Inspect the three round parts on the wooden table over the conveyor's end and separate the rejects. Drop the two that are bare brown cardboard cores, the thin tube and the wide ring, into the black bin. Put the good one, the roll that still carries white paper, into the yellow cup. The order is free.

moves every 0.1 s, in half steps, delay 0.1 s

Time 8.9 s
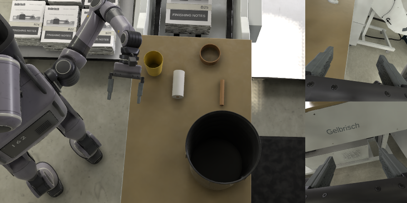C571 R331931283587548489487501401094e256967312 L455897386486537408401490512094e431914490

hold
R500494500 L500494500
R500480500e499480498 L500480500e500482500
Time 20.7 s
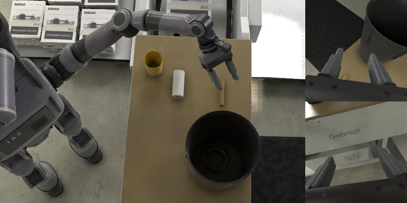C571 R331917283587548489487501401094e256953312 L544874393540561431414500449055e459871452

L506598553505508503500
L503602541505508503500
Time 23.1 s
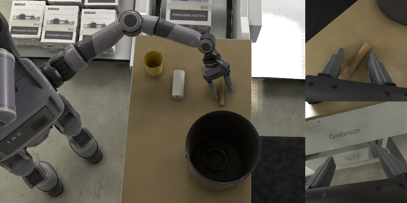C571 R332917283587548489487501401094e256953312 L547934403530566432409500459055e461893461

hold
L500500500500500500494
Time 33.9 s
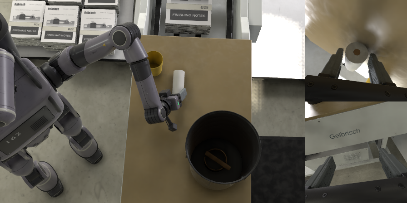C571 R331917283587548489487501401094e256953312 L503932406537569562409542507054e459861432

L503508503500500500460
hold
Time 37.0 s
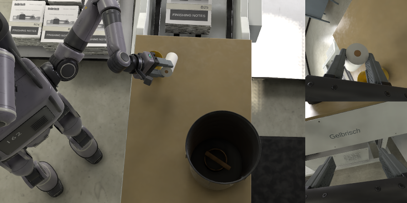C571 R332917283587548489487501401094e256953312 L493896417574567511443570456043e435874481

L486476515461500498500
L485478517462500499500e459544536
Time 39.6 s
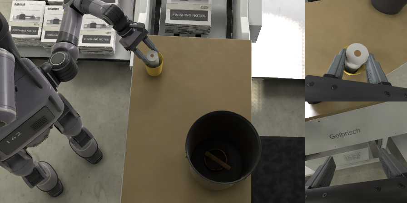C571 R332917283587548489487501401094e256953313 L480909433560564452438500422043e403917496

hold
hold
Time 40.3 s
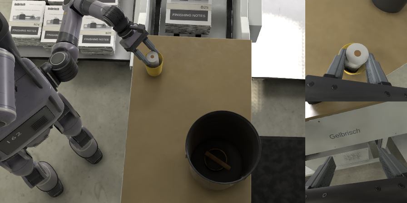C571 R332917283587548489487501401094e256953313 L480910433560565453438500422044e403918495

hold
hold
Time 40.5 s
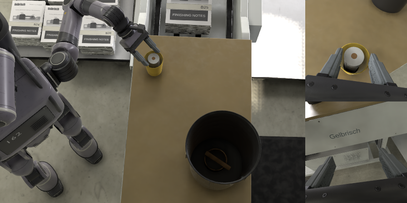C571 R332917283587548489487501401094e256953313 L480910433560565453438500422055e403918495

L500498500
L499484503
L497466503500500500539
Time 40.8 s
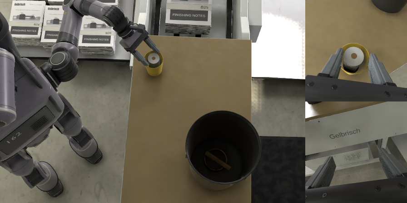C571 R332917283587548489487501401094e256953313 L480910433560565452438500422055e403917496

L488444510
L480430517
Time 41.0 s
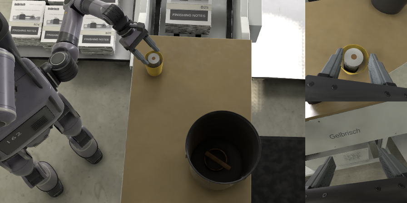C571 R332917283587548489487501401094e256953313 L479905433560565452438500422055e405915496

L470426524
L465432528e511484503
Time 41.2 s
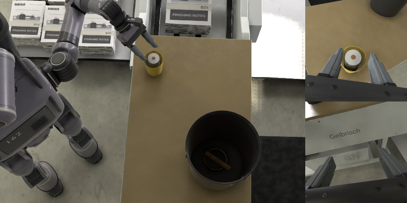C571 R332917283587548489487501401094e256953313 L477897436560564453438500422069e406912496

L467450527
L473468521
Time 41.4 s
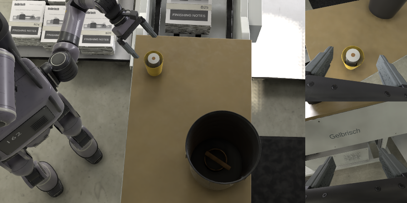C571 R332917283587548489487501401094e256953312 L473891439560564452438500422094e407911496

L487484511
L495494504
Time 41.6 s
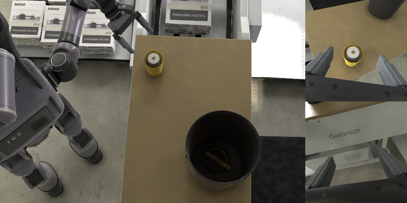C571 R332917283587548489487501401094e256953312 L470888441560564452438500422094e407910496

hold
hold
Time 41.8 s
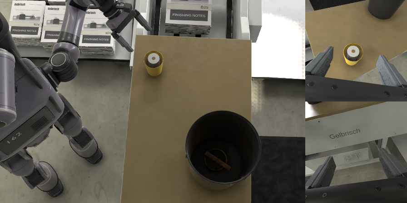C571 R332917283587548489487501401094e256953312 L470887441560564452438500422094e407910496

hold
hold
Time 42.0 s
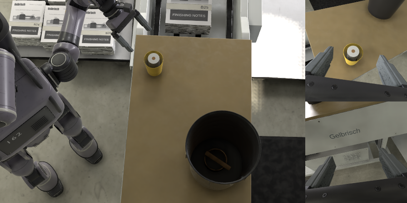C571 R332917283587548489487501401094e256953312 L470887441560564452438500422094e407910496

hold
hold
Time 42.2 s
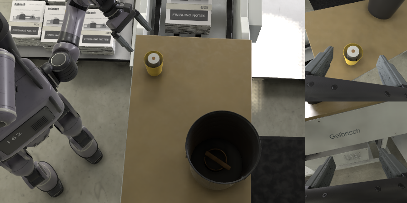C571 R332917283587548489487501401094e256953312 L470887441560564452438500422094e407910496

hold
hold
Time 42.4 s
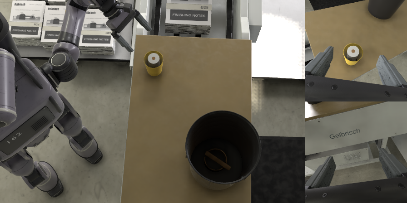C571 R332917283587548489487501401094e256953312 L470887441560564452438500422094e407910496

hold
hold
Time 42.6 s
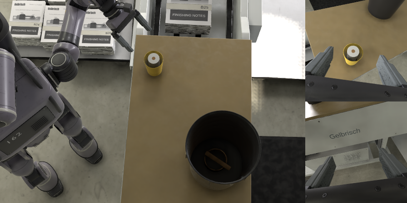C571 R332917283587548489487501401094e256953312 L470887441560564452438500422094e407910496

done
